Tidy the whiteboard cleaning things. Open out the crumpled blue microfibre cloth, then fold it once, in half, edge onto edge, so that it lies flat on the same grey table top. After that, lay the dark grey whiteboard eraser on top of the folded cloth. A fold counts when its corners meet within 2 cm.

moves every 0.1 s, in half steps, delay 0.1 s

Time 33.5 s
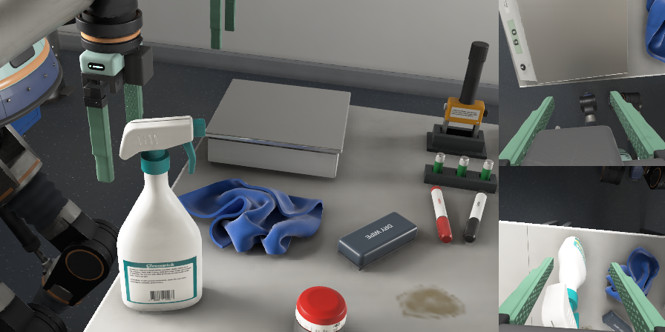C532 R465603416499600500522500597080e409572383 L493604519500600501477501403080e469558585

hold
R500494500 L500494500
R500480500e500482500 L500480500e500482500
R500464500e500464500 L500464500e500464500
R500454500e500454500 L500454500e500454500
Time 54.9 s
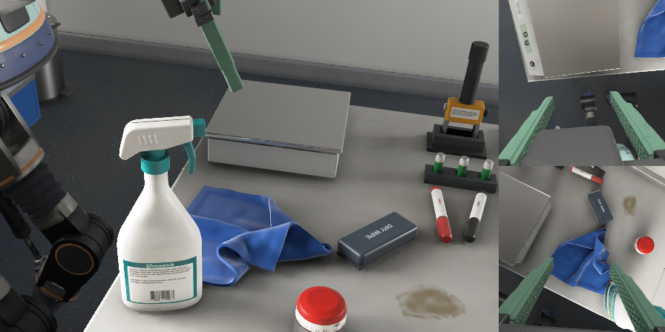C532 R498590449540592500516493402080e427549396 L493589519500600501477501403080e469543585

R498526509500500506460
R496548516499500513460
R491570523501500518460
R488588528500500525460
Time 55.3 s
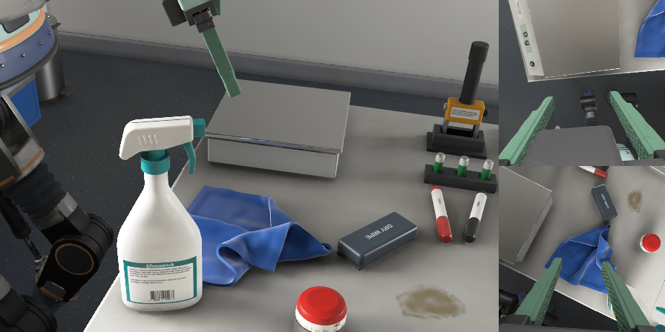C532 R497596451536593500516494402052e429551398 L493588519500600501477501403080e469543585

R487600532501500527463
R488602534501500527500
R487600532499500527500
R488596528499500527500
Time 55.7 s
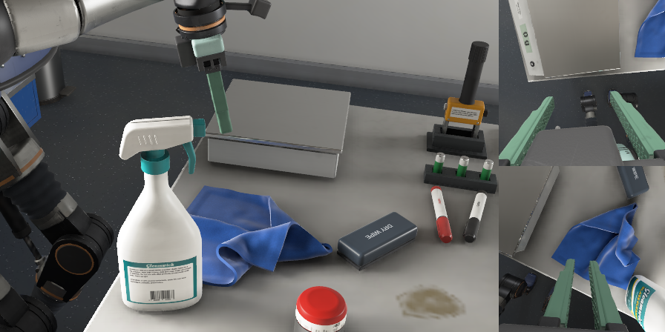C532 R495616457517599500517498402016e434559406 L493589519500600501477501403080e469543585

R492590525500500523500
R494582516501500514500
R498572509
R500558502
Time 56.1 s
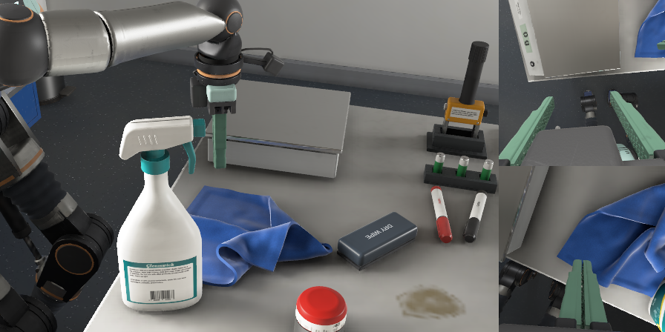C532 R493634462501600500517500402001e439568416 L493589519500600501477501403080e469543585

R500548500500500498500
R500536500
R500524500
R500510500
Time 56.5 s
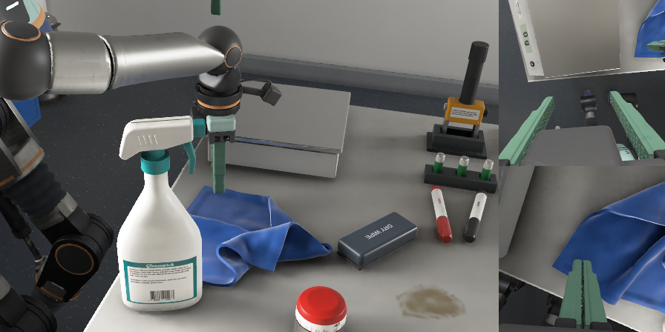C532 R492647463500600500517500402001e438573418 L493589519500600501477501403080e469543585

hold
hold
R502502500
R502506500
R500508500
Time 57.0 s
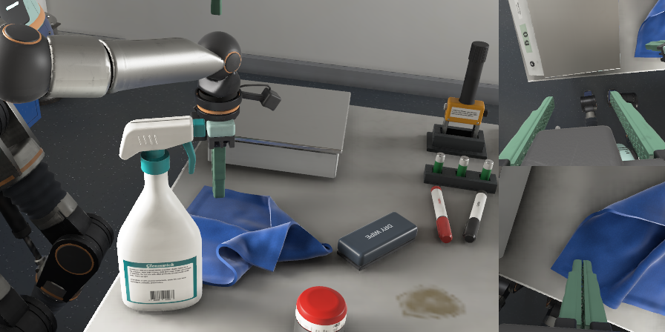C532 R492648463500600500517500402001e438574418 L493589519500600501477501403080e469543585

R500508500
R500510500
R500510500
R500510500
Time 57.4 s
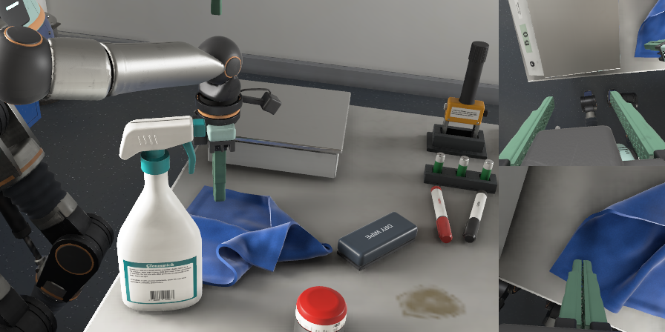C532 R493650463500600500518500402001e438575419 L493589519500600501477501403080e469543585

R500508500
R500510500
R500510500
R500500500
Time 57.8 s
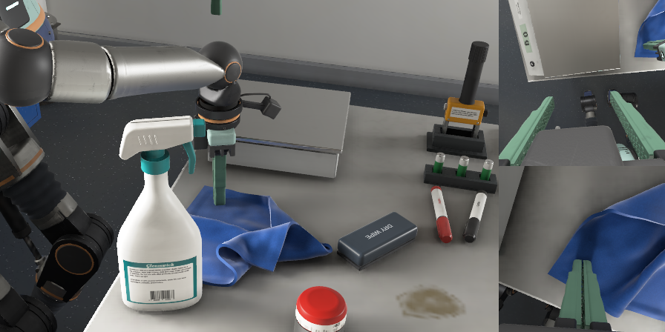C532 R493652463500600500517500402001e438575420 L493589519500600501477501403080e469543585

hold
hold
hold
hold
hold
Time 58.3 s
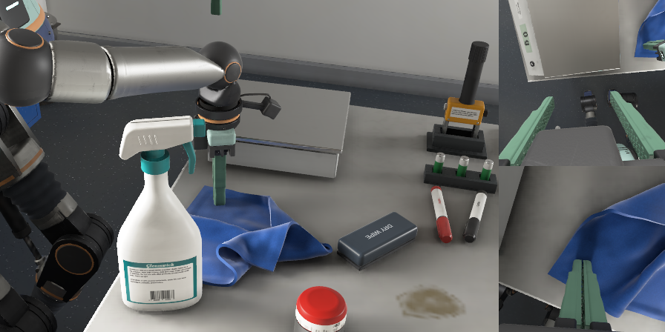C532 R493652463500600500517500402001e438575419 L493589519500600501477501403080e469543585

hold
R500502500
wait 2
R492504508
R485504520
R477502533
R471502542
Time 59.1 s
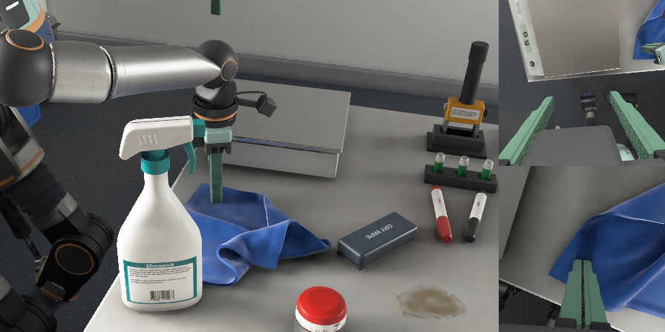C532 R491652466501600500517500401001e438576419 L493588519500600501477501403080e469543585

R470500545
R471490540
R482462525
R494432508500500500540
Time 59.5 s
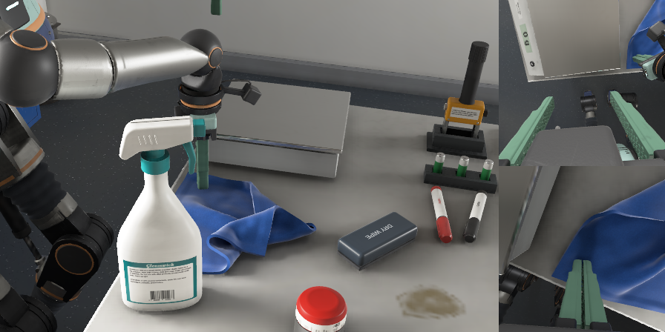C532 R484650474500600500518500402001e438576421 L493589519500600501477501403080e469543585

R502420493500500498540
R508414483500498492540
R512410472500498485540
R515404463501498479540
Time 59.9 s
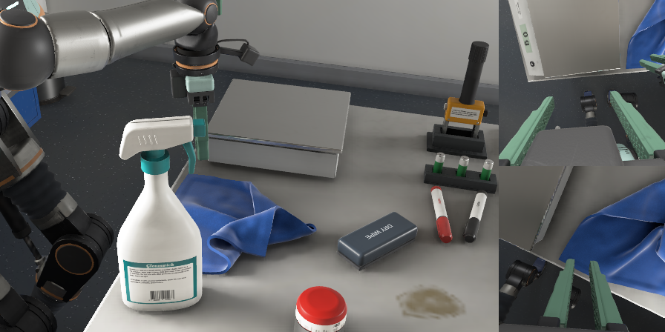C532 R485633472505600500518499402025e439569417 L493589520500600501477501403080e469543585

R518404458502498475540
R520404456502498475540
R518404456500498475533
R518406458499498478500
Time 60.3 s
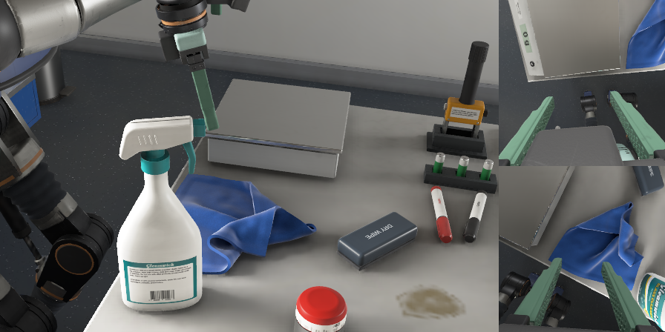C532 R489614464521598501519497402057e434559405 L493589519500600501477501403080e469543585

R517414461499498480500
R514424466499498482500
R508448475500498485500
R507468486500498490500
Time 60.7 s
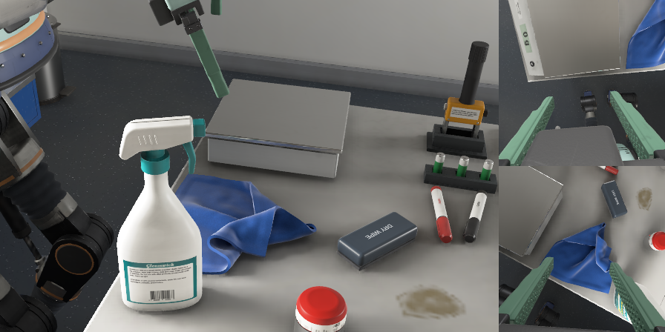C532 R493594455538592501520493402080e429552398 L493589519500600501477501403080e469543585

R504486493
hold
R500500500
hold
R500502500500502500460
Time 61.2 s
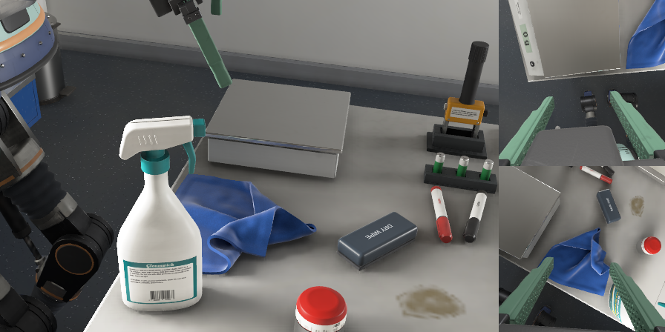C532 R493591453541591502520493402080e427550396 L493589519500600501477501403080e469543585

R503512495500508498460
R508528490499518496460
R515554478498534490460
R519576468498548482460
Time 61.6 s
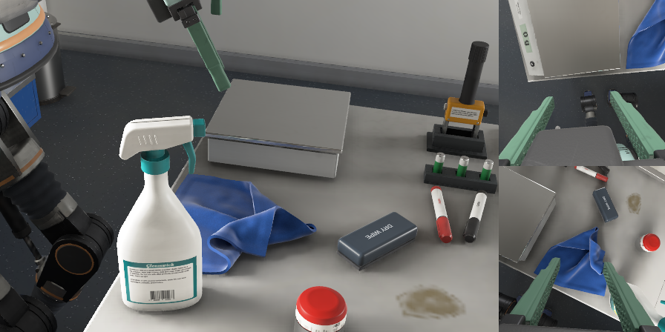C532 R494594452542591498514492401057e427552396 L493589519500600501477501403080e469543585

R523590461498560476460
R527596458499564469467
R527600458501562465500
R526602456502560460500
